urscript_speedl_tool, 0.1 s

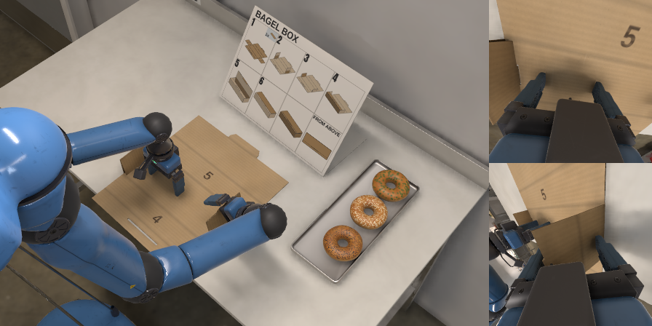R -54 1284 768, -51 72 48, 52 70 -49, 94. L -209 1341 919, 0 100 0, 74 0 -68, 94. Base. Camera 1356, 0 81 59, 100 0 0

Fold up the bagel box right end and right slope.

speedl(in_tool([0.001, -0.020, -0.016, 0.32, -0.01, 0.01]), a=5) # right
rq_move(1) # right
speedl(in_tool([0.000, 0.000, 0.000, 0.00, 0.00, 0.00]), a=5) # left
rq_move(1) # left
set_base([0.000, 0.000, 0.00])
